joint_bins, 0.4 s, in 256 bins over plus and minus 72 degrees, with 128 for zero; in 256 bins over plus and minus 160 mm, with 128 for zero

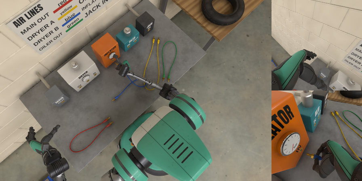R joints 31 14 -26 96 -1 -99 122, 569 -170 62, 46 35 -82, 5 -93 -36, 2, tips 16 34 106, 19 57 108, 6 45 63, -10 42 56, -22 41 51. L joints 25 77 30 127 72 -93 98, 421 360 490, 62 -47 -62, -59 -80 1, 96, tips 15 12 123, 21 -106 124, 4 -106 125, -13 -107 122, -28 -104 102. Torso joints 314. Base. Camera 119 87 1347, 17 -17 -97, -68 -74 1

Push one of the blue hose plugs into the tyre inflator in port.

130 125 128 115 126 137 130 1 128 128 128 128 128 128 128 128 128 128 128 128 128 128 128 128 128 128 128 128 128 128 255 128 128 128 128 128 128 128 128 128 128 128 128 128 128 128 128 128 128 128
